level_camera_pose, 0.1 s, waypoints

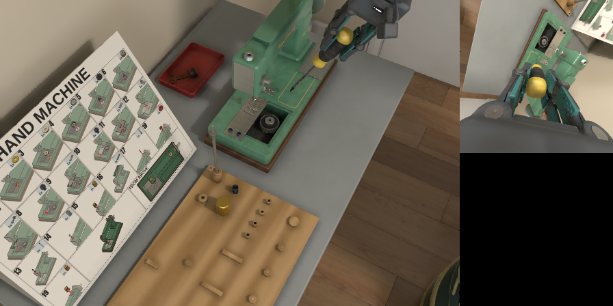R 193 592 658, -37 91 18, -88 -40 27, 28. Base. Camera 840, -1 82 57, 100 1 0
R548648415463591518412460527028 B500500500

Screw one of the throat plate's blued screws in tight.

R534643408487599506401487503000
